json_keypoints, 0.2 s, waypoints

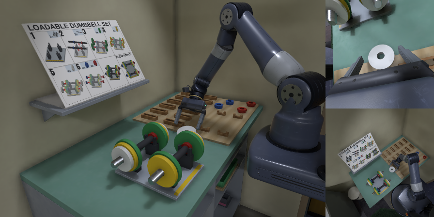R 478 -51 58, 0 66 -75, 100 0 0, 104. Base. Camera 28 791 517, 53 -76 -37, -83 -56 -3
{"arm": {"points": [477.9, -131.0, 147.4, 416.1, -51.1, 57.7, 539.9, -51.4, 57.6]}, "base": [0.0, 0.0, 0.000]}

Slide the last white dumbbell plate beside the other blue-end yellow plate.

{"arm": {"points": [477.6, -129.7, 144.9, 415.8, -49.9, 55.2, 539.7, -50.2, 55.2]}}
